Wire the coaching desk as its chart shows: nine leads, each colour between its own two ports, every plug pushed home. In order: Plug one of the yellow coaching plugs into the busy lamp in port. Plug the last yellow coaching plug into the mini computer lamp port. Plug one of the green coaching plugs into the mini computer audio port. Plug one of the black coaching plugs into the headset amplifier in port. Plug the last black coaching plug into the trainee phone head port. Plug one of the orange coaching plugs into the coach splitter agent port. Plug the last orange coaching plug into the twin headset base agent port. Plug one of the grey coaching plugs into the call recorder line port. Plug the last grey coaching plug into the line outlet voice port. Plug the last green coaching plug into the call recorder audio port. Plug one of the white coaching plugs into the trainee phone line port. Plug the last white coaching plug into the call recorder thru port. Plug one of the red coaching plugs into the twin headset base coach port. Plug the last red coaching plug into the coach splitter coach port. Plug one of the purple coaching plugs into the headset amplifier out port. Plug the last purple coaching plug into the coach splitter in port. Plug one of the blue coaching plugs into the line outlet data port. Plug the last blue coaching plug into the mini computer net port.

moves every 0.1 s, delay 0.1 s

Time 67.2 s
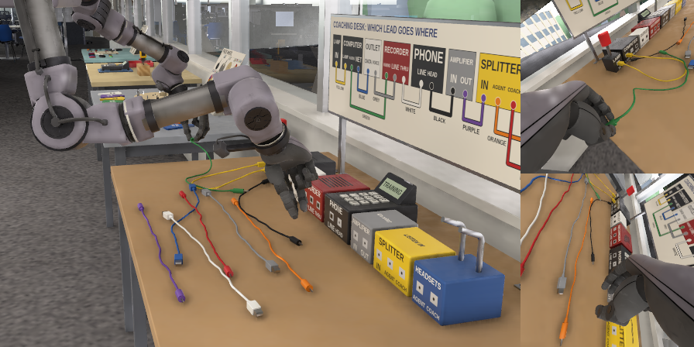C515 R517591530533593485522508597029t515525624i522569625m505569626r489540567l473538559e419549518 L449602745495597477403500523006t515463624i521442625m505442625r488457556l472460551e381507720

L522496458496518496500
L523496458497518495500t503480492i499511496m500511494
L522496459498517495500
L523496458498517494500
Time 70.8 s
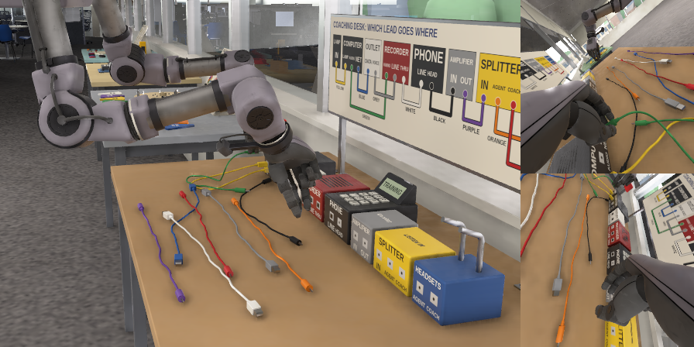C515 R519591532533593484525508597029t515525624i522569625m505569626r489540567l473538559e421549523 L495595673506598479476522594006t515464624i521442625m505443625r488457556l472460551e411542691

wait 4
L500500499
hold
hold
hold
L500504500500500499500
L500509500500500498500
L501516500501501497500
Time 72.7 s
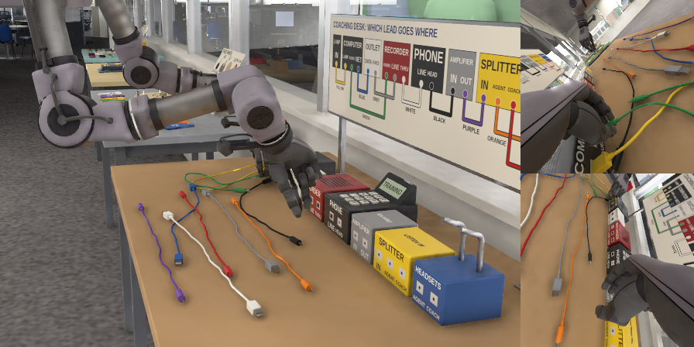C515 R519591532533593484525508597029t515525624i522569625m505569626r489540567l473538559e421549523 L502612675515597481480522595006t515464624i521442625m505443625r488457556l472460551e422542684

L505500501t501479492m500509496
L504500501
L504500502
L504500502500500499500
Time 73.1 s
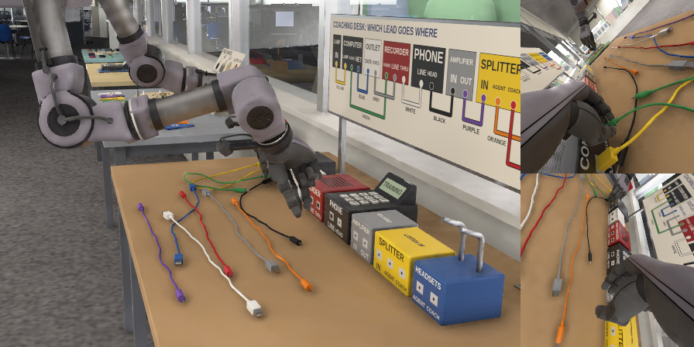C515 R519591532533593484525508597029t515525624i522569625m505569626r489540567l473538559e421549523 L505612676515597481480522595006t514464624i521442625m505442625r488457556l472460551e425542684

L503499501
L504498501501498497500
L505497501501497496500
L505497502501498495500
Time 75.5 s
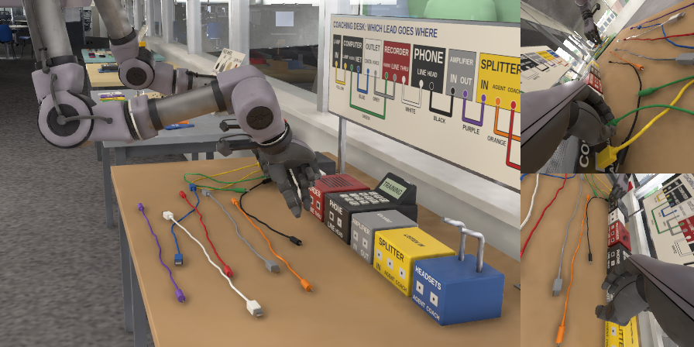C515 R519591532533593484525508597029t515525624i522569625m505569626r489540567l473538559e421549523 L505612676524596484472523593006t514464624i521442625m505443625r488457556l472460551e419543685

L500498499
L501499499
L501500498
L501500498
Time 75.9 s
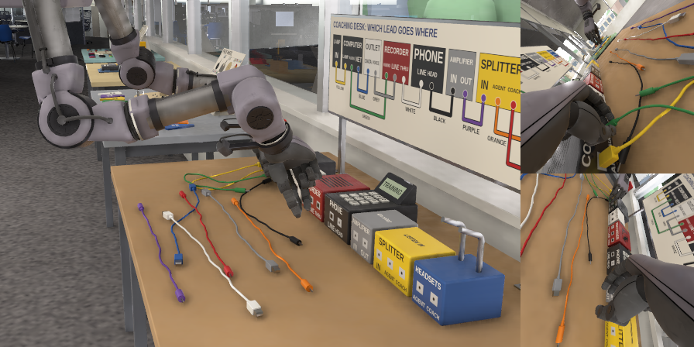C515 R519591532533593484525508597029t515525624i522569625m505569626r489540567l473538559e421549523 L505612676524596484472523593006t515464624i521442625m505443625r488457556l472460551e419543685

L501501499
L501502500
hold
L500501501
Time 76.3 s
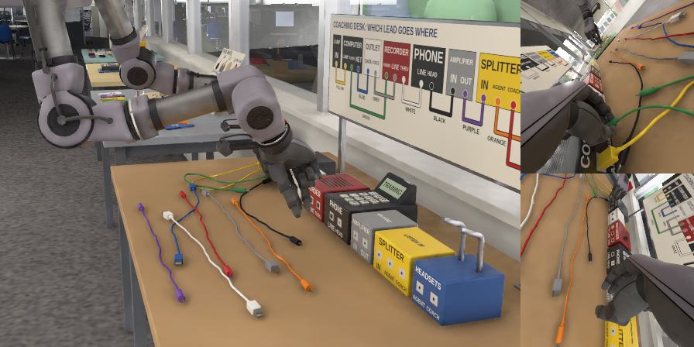C515 R519591532533593484525508597029t515525624i522569625m505569626r489540567l473538559e421549523 L506613676524596484472523593006t515464624i521442625m505443625r488457556l472460551e419543684

L500501502
hold
L500499502
hold
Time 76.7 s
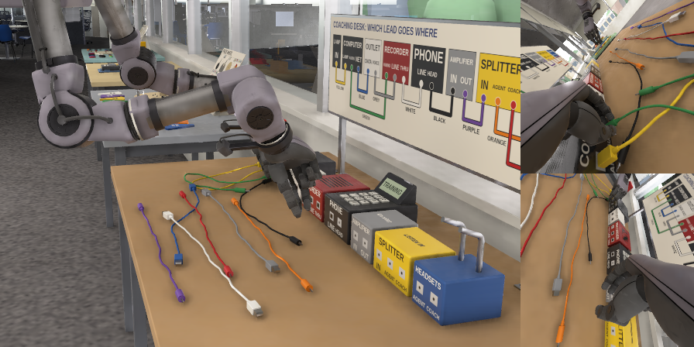C515 R519591532533593484525508597029t515525624i522569625m505569626r489540567l473538559e421549523 L506613676524596484473523593006t515464624i521442625m505443625r488457556l472460551e419543684

L500499501
L500499500
hold
L501500500501499499500
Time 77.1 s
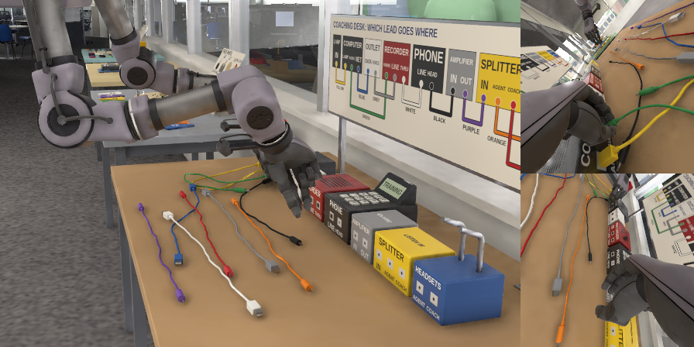C515 R519591532533593484525508597029t515525624i522569625m505569626r489540567l473538559e421549523 L506612676524596484473523593006t515464624i521443625m505443625r488457556l472460551e419543685

L502499500501498497500
L502498500501498496500
L503497501501499496500
L504498502501499496500
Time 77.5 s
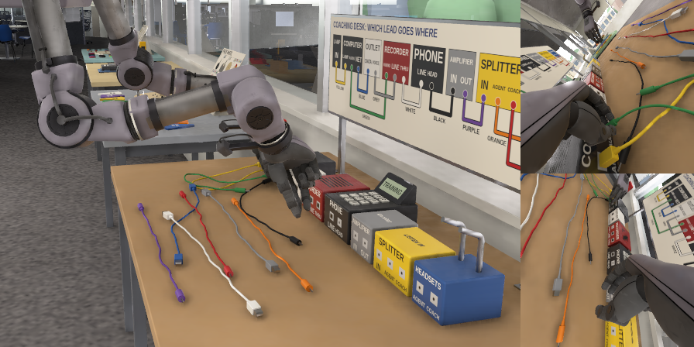C515 R519591532533593484525508597029t515525624i522569625m505569626r489540567l473538559e421549523 L506612676527595485471523593006t515464624i521442625m505443625r488457556l472460551e417544685

L504498502501499497500
hold
hold
hold
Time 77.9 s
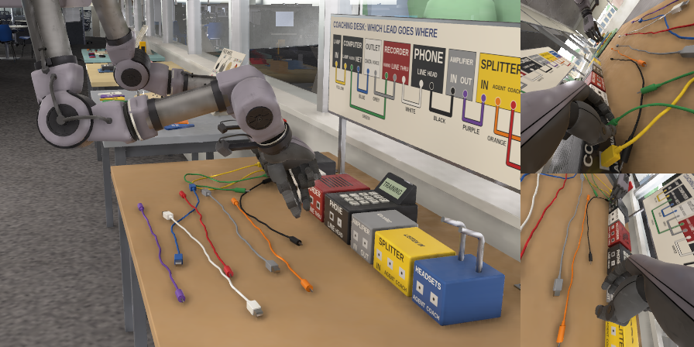C515 R518591532533593484525508597029t515525624i522569625m505569626r489540567l473538559e421549523 L506612676531594487471522593006t515464624i521442625m505443625r488457556l472460551e415544685

L506498503500502499500t504471487i499515494m500513493
L508497504500503499500t504469486
Lt504469485i499517493m500514492
Lm500514493
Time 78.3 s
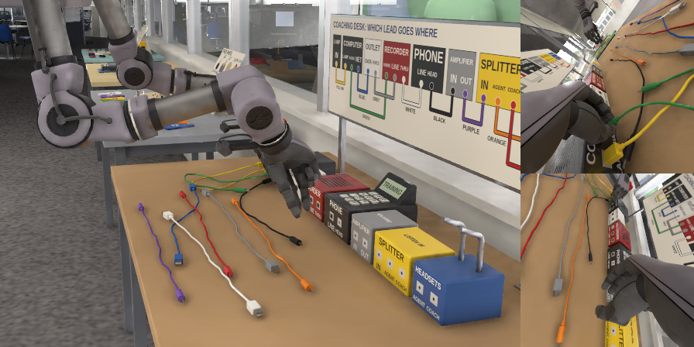C515 R518591532533593484525508597029t515525624i522569625m505569626r489540567l473538559e421549523 L507611677530594486474523594005t516462624i521442625m505444625r488457556l472460551e418543685

L502498501500499499500
L501498500500497499500t502477490i499514494m500511494
L500499500t501492497i500505498m500504498
Lt500501500i500499500m500500499
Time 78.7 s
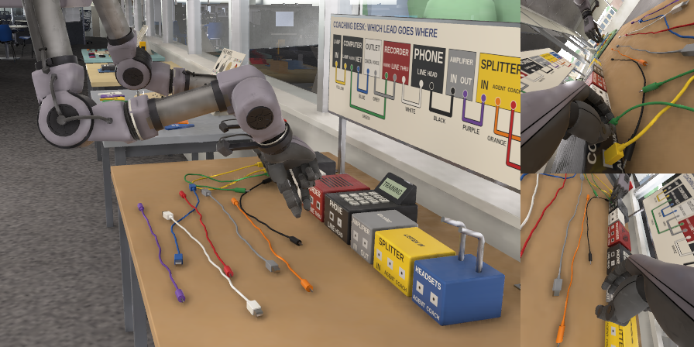C515 R519591532533593484525508597029t515525624i522569625m505569626r489540567l473538559e421549523 L507611677531594486472523593005t515462624i521442625m505444625r488457556l472460551e416543685

L501500500m500499500
Lt500501500i500499500m500498500
Li500499500
Lt500503500i500497500m500496500
Lt500504500
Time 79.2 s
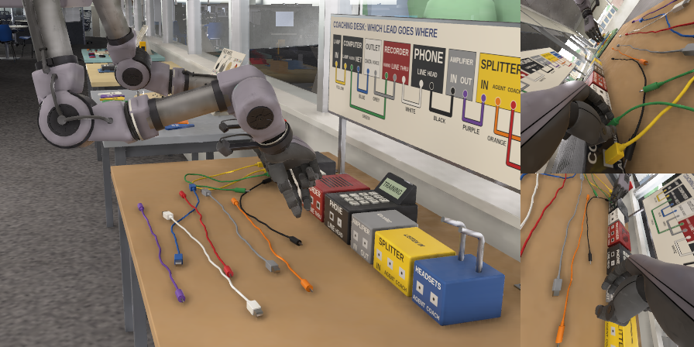C515 R519591532533593484525508597029t515525624i522569625m505569626r489540567l473538559e421549523 L507611677532594487472523593009t516465624i522440625m505442625r488457556l472460551e416544685

hold
Li500501500r500501502l500501502
L499500500500500501500i500501500m500499501r500501505l500501504
L497502499500503504500r500503506l500501504
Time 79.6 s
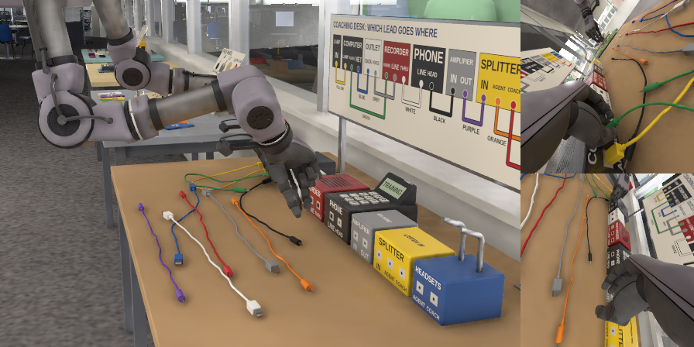C515 R519591532533593484525508597029t515525624i522569625m505569626r489540567l473538559e421549523 L507611677532594486472523593015t516468624i522437625m505439625r488458556l472460551e416544685

L496504498499505506500i500499500r500502506l500501505
L498503498499504505500m500499500r500501505l500501504
Lr500500504l500501504
hold
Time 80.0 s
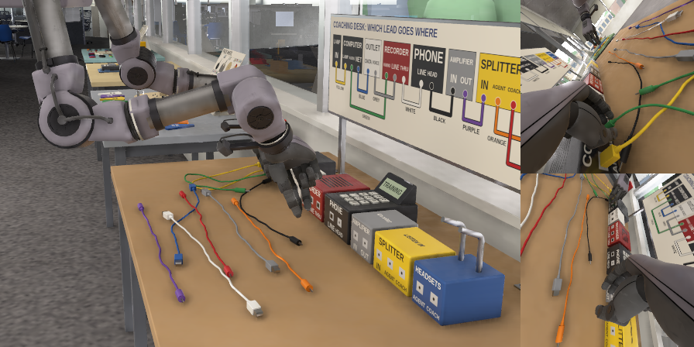C515 R519591532533593484525508597029t515525624i522569625m505569626r489540567l473538559e421549523 L506612676525596484475522594016t516469624i522437625m505438625r489460563l473462557e419543684

Lt499499500i500501500m500502500
Lt499496500i500505500m500505500
Lm500505500
Lt500496500i500505500m500505500
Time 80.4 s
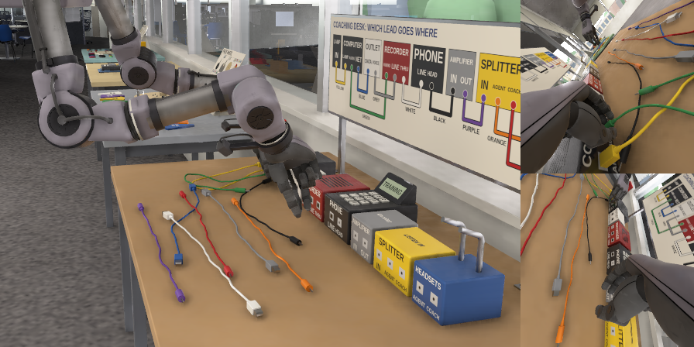C515 R519591532533593484525508597029t515525624i522569625m505569626r489540567l473538559e421549523 L506612676524596484475522594012t515467624i522440625m505440625r489460566l473462559e420543684

Lt500501500m500501500
Lt502488496i500506498m500506497r500500499l500500499
Lt503476490i499511495m500511494r500500497l500500497
Lt505466484i499515493m500515491
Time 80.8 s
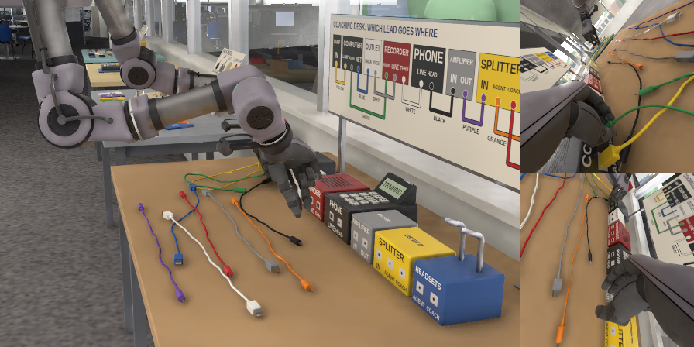C515 R519591532533593484525508597029t515525624i522569625m505569626r489540567l473538559e421549523 L506612676524596484475522594008t515466624i521442625m505442625r489460565l473462559e419543684

Lt504468485m500515492r500500497
Li499516494r500500497l500500498
Ll500500498
Lt505470486r500500497l500500498
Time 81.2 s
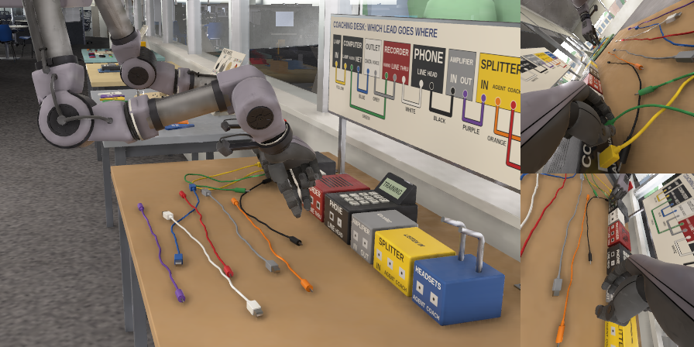C515 R519591532533593484525508597029t515525624i522569625m505569626r489540567l473538559e421549523 L506612676524596484475522594006t514464623i521443625m505442625r489460561l473462555e419543684

Li499516493r500499497l500499498
hold
L504499502500502500500r500499498l500499498
L507498504500504500500
L510498505500505500500r500499498l500499498
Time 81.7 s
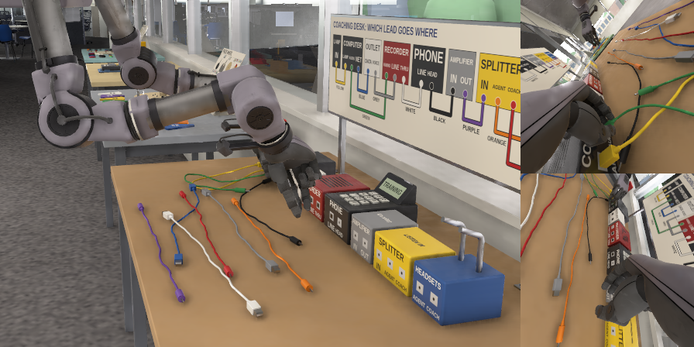C515 R519591532533593484525508597029t515525624i522569625m505569626r489540567l473538559e421549523 L506612676524596484476522595006t514464623i521443625m505442625r488459558l473461553e420543684

L512497506500505499500
L513497506500504499500
L512496506501503499500
L510497505
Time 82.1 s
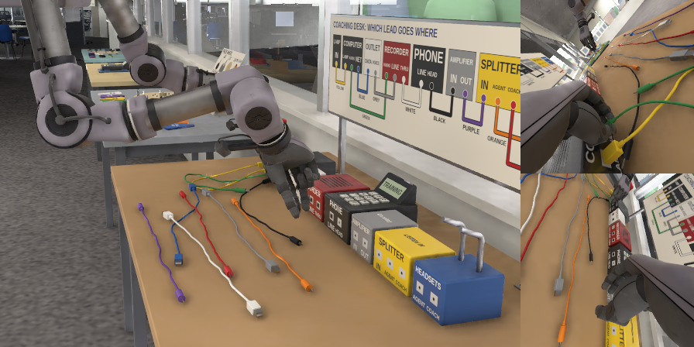C515 R518591532533593484525508597029t515525624i522569625m505569626r489540567l473538559e420549523 L507612677522596481483523596006t516463623i521441625m505442625r488458556l472460551e427540684

hold
hold
L505498501501495498500
L502499499501491498500t502478490i499514495m500512494r500499500
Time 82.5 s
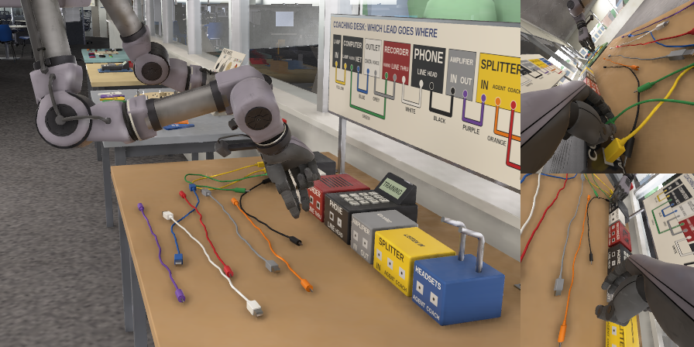C515 R518591532533593484525508597029t515525624i522569625m505569626r489540567l473538559e420549523 L507612677521596481485523596006t517462623i522441626m505442625r488458556l472460551e429540684

L501499499500493499500t501492497i500504498m500504498
L502499499t501500500i500499500m500501500r500501500
Lt501500500m500499500r500501500
Lt501500500i500498501
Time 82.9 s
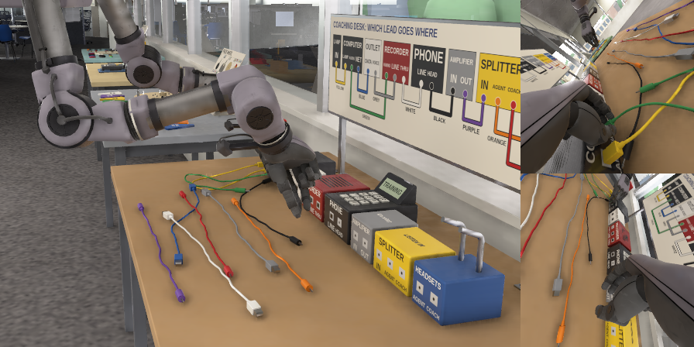C515 R519591532533593484525508597029t515525624i522569625m505569626r489540567l473538559e421549523 L507612677524596483477522595008t516464624i522440625m505441625r488458556l472460551e423542684

Li500498500m500499499
Lt500501500i500497500m500497500
Lt499506500i501494500m500494500r500501503l500501502
Lt498509500m500494501r500501505l500501504
Li500497500m500496500r500501505l500501504
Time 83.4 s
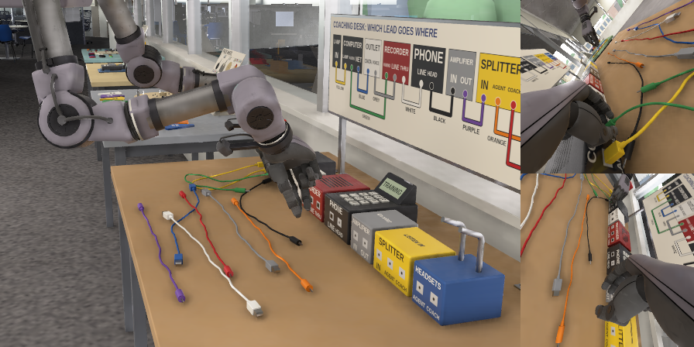C515 R519591532533593484525508597029t515525624i522569625m505569626r489540567l473538559e421549523 L508612677524596483477522595015t517467624i522436626m505438625r488459556l472460551e423542684

Lt499503500m500498500r500501506l500501505
Lr500500505l500501504
Lr500500504l500501504
hold
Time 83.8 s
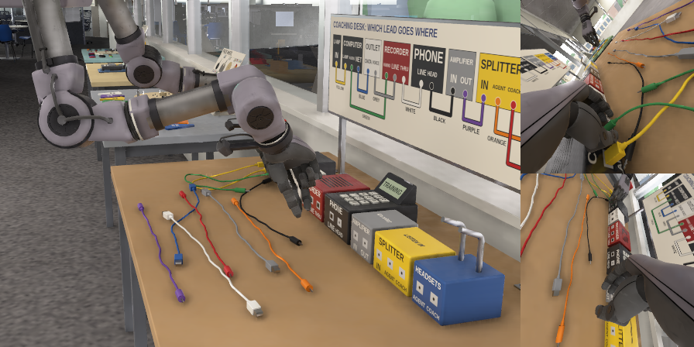C515 R519591532533593484525508597029t515525624i522569625m505569626r489540567l473538559e421549523 L508612677524596483477522595024t515473624i522433626m505433625r489460564l473462558e423542684

Lt499501501
hold
Lt499502501
Lt500502500i500499500m500499500
L497497500t500504500i500498500m500498500r500500501
L494492499
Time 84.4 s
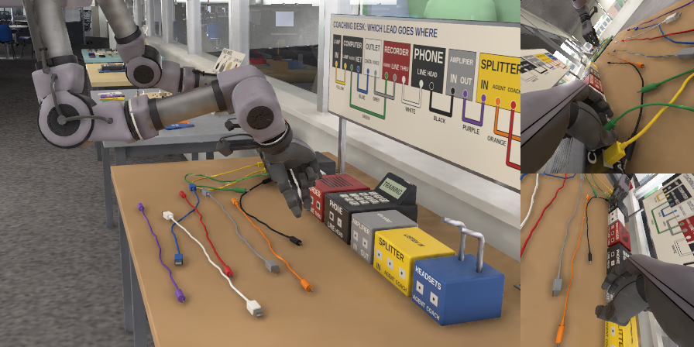C515 R519591532533593484525508597029t515525624i522569625m505569626r489540567l473538559e421549523 L507612677524596483477522595027t515474625i522432626m505432625r489460566l473462559e422542685

L489486494501502499500t500502500
L486482488502505499500t500499500
L486484482504510500500
L490487477507513501500
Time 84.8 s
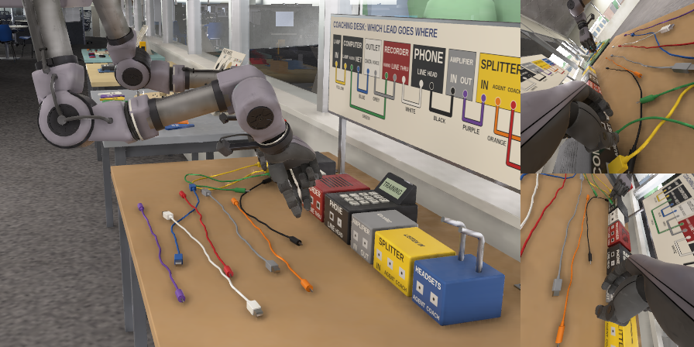C515 R519591532533593484525508597029t515525624i522569625m505569626r489540567l473538559e421549523 L503606673524596485482520596029t515476625i522431626m505431625r489460566l473462559e416543685

L496491475509514502500
L499493474510514504500
L502496474510514505500
L505498475510514506500
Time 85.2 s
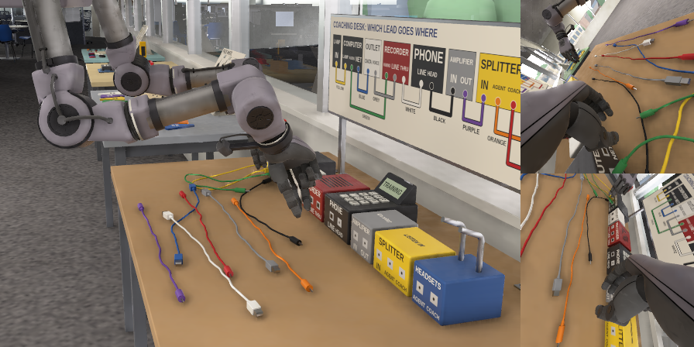C515 R519591532533593484525508597029t515525624i522569625m505569626r489540567l473538559e421549523 L500602663518598493502506600029t515475625i522431626m505431625r489460566l473462559e417547676

L508500477509514506500
L510500479508515506500
L511502482506516506500
L511503485504517506500
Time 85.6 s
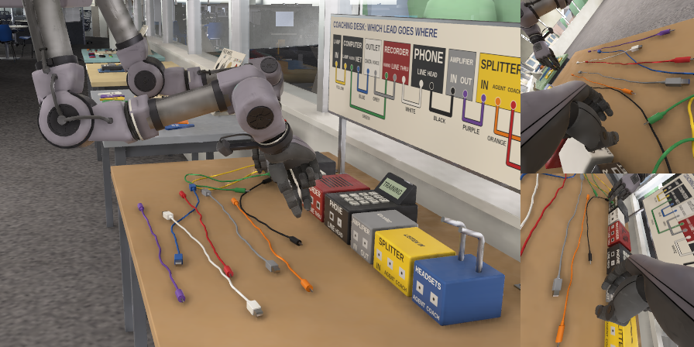C515 R519591532533593484525508597029t515525624i522569625m505569626r489540567l473538559e421549523 L503602654510599502523495597029t515475625i522431626m505431625r489460566l473462559e429547661

L511503488502516505500
L509503491501514504500
L506503494500510503500
L504503495500507502500
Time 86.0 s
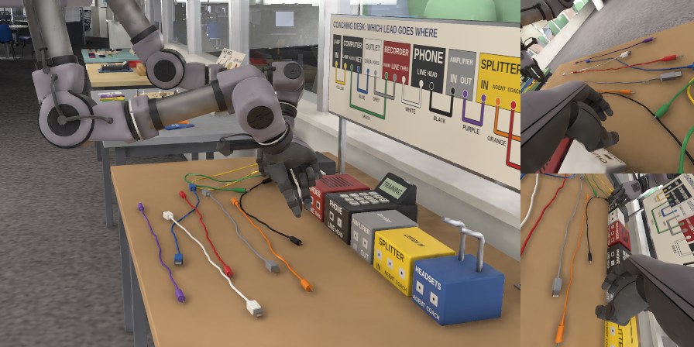C515 R519591532533593484525508597029t515525624i522569625m505569626r489540567l473538559e421549523 L507604650504600503545495589029t515475625i522431626m505431625r489460566l473462559e443541653

L503502497500505501500
L502501498500503501500
L501500500
hold
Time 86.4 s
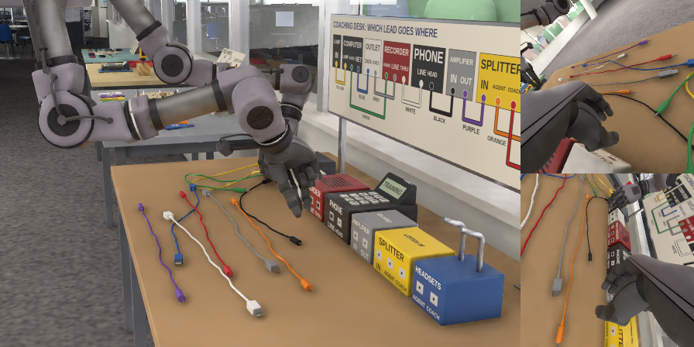C515 R519591532533593484525508597029t515525624i522569625m505569626r489540567l473538559e421549523 L508605648502600503550497586029t515475625i522431626m505431625r489460566l473462559e448537651

hold
B500499497
B501497486
B501493471
B502489457
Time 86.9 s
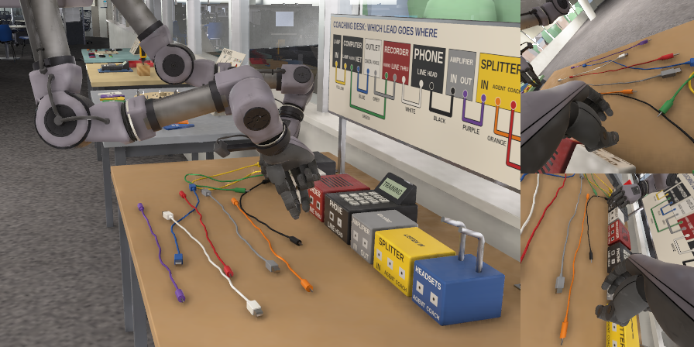C515 R517591528532593483527508596029t515525624i522569625m505569626r489540567l473538559e420549522 L510605645502600503553496585029t515475625i522431626m505431625r489460566l473462559e449537650

B502486445
B503484436
B503482429
B503482426
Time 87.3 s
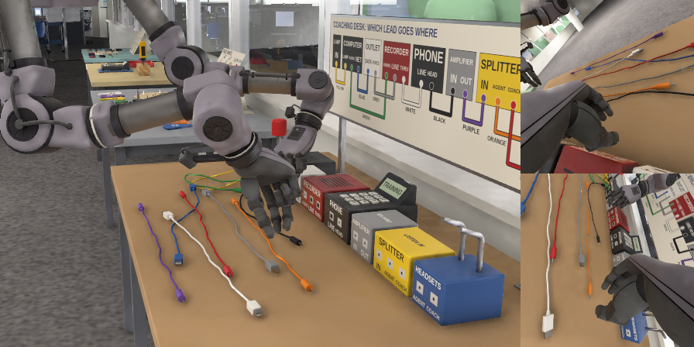C515 R505591501529593478543508590029t515525624i522569625m505569626r489540567l473538559e409549513 L518605618502600503566497575029t515475625i522431626m505431625r489460566l473462559e458537635

B503482428
B503483433
B502485440
B502488451
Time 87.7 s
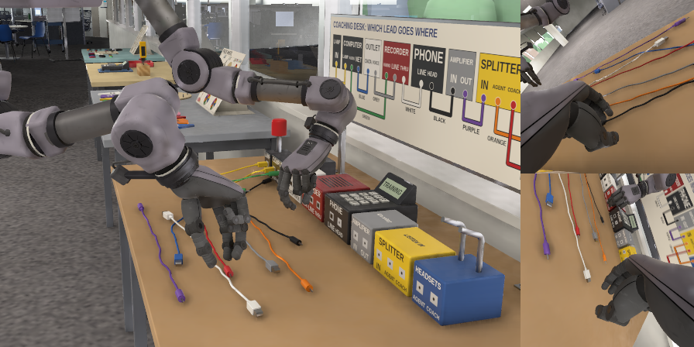C515 R484591471524593472561508579029t515525624i522569625m505569626r489540567l473538559e392549503 L521605583503600502581497559029t515475625i522431626m505431625r489460566l473462559e466537612

B501491463
B501495477
hold
hold
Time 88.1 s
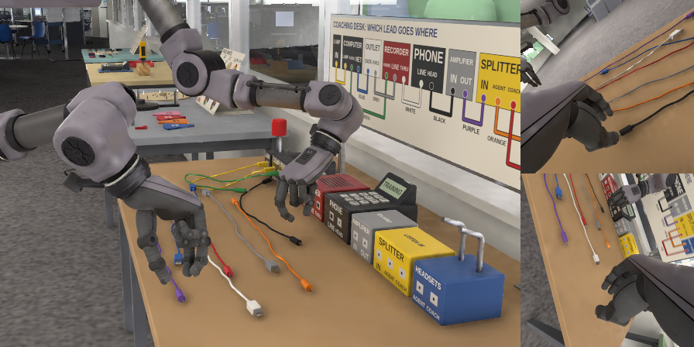C515 R472591460521593470569508572029t515525624i522569625m505569626r489540567l473538559e383549500 L520605567503600502586497551029t515475625i522431626m505431625r489460566l473462559e468537599

L501500501
hold
hold
hold
